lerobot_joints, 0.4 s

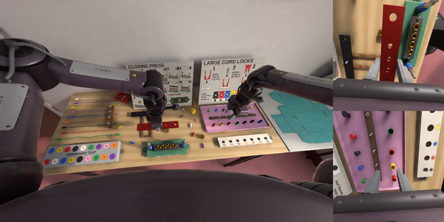R joints 100 62 -122 91 -66 4 26, 475 -385 108, 0 0 -100, -100 -5 0, 37. L joints 99 19 -111 108 -70 2 92, 398 34 151, 0 0 -100, -100 -6 0, 36. Torso joints 792. Base. Head -2 56. Camera 127 -4 691, 55 -1 -83, -3 -100 0
{"right_j1.pos": 99.6, "right_j2.pos": 61.8, "right_j3.pos": -122.3, "right_j4.pos": 91.2, "right_j5.pos": -65.9, "right_j6.pos": 4.1, "right_j7.pos": 26.0, "right_grip.pos": 33, "left_j1.pos": 98.9, "left_j2.pos": 18.6, "left_j3.pos": -110.8, "left_j4.pos": 108.2, "left_j5.pos": -70.4, "left_j6.pos": 2.2, "left_j7.pos": 92.0, "left_grip.pos": 33, "t1.pos": 792.4, "forward.pos": 0.0, "left.pos": 0.0, "turn_left.pos": 0.0, "pan.pos": -1.6, "tilt.pos": 56.2}

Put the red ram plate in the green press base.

{"right_j1.pos": 99.8, "right_j2.pos": 61.8, "right_j3.pos": -122.2, "right_j4.pos": 91.4, "right_j5.pos": -66.3, "right_j6.pos": 4.1, "right_j7.pos": 26.1, "right_grip.pos": 33, "left_j1.pos": 102.3, "left_j2.pos": 16.1, "left_j3.pos": -111.1, "left_j4.pos": 110.9, "left_j5.pos": -69.4, "left_j6.pos": 4.9, "left_j7.pos": 96.9, "left_grip.pos": 0, "t1.pos": 790.4, "forward.pos": 0.0, "left.pos": -0.1, "turn_left.pos": 0.0, "pan.pos": -1.7, "tilt.pos": 56.2}
